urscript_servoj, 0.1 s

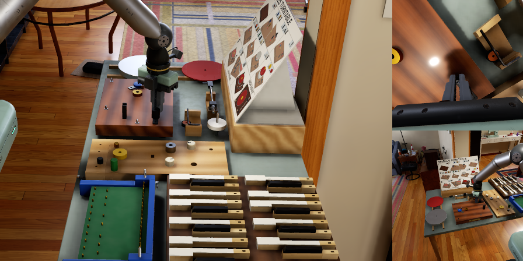R joints -34 42 -7 96 8 42 -33, 522 269 826, 0 0 -100, 83 -56 0, 6. Torso joints 484. Base. Camera 544 -1274 1673, 5 86 -51, 100 -3 5
servoj([-0.5996, 0.7405, -0.1273, 1.6695, 0.1310, 0.7414, -0.5721])
rq_move(240)
set_torso([0.484])
set_base([0.000, 0.000, 0.0000])

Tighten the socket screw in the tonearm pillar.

servoj([-0.6488, 0.7509, -0.2012, 1.6644, 0.2063, 0.7479, -0.3441])
rq_move(255)
set_base([0.000, 0.000, 0.0001])
